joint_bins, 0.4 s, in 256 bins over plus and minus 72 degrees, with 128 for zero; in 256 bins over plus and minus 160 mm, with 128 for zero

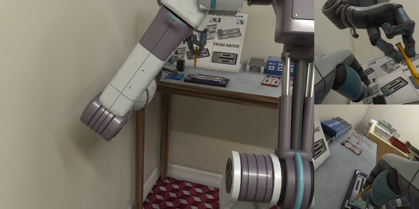R joints 117 -19 -109 59 -77 115 3, 631 251 944, 0 -7 -100, -29 -95 7, 0, tips 22 46 153, 25 69 155, 9 56 79. L joints 15 34 1 108 23 10 24, 707 349 906, 88 -31 -36, -41 -10 -91, 0, tips 22 -45 154, 25 -71 155, 9 -55 93. Torso joints 462. Base. Camera -817 214 1254, 92 13 -37, 15 -99 3

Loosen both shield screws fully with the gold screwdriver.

128 128 127 129 127 127 127 0 128 128 128 128 128 128 128 128 128 128 128 128 128 128 128 128 1 128 128 128 128 128 128 128 128 128 128 128 128 128
